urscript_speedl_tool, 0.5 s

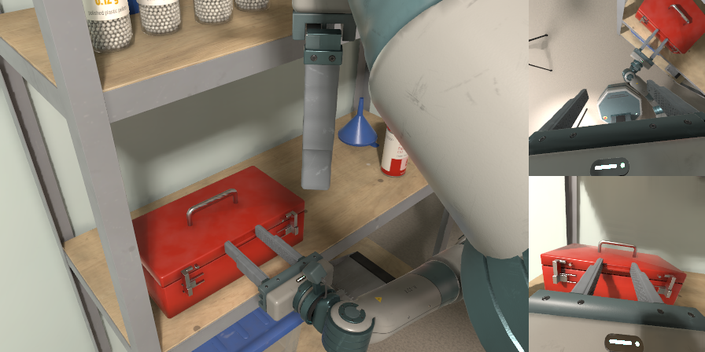R -43 624 669, -62 0 78, 78 0 62, 60. L 48 245 414, 0 100 0, 10 0 100, 128. Camera 1336, -1 58 82, 100 1 0

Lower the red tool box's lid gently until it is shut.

speedl(in_tool([-0.004, 0.002, 0.001, 0.02, 0.01, 0.02]), a=5) # right
rq_move(92) # right
speedl(in_tool([0.000, 0.000, 0.000, 0.00, 0.00, 0.00]), a=5) # left
rq_move(0) # left
